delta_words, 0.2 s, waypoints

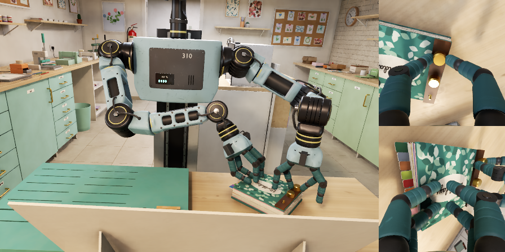R 206 387 667, 51 77 -39, 61 -64 -47, 7, tips 19 -9 129, 19 14 131, -19 14 131, -19 -9 129. L 312 383 609, 0 100 0, 87 0 -50, 14, tips 18 11 131, 19 -19 134, -19 -56 131, -19 56 131. Base. Camera 441, 1 33 94, 100 -4 0

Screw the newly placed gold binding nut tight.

R down 4 near 1 tipaway 0 open 6t500494502i500499500m500500500r500495502 L left 2 down 1 away 1 cw 2 close 14t500488494i500510498m500500500r500500500 B500500500
